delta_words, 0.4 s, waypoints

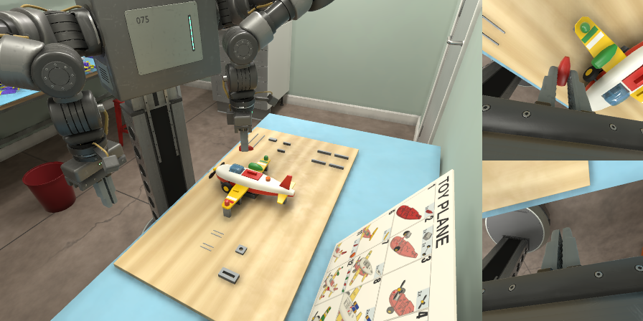R -309 433 499, 0 100 0, -49 0 -87, 3. L -10 469 765, 1 100 1, -2 1 -100, 16. Camera 1364, -3 56 82, 100 4 0

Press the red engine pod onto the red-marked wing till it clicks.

R right 0 tipleft 1 open 3 L left 26 up 19 near 121 cw 21 close 7
